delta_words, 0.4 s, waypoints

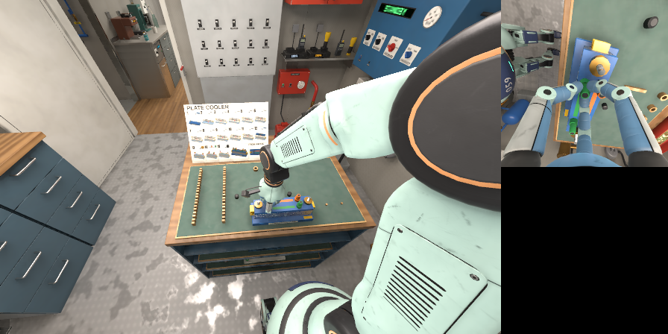R 70 556 305, 0 100 0, 21 0 98, 9, tips 0 -12 146, 11 6 146, -11 6 147. Base. Head -5 49. Camera 680, 0 75 66, 100 0 0

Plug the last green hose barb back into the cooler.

R down 6 tipaway 0 close 9t500514492i480489487m522490486 B500500500
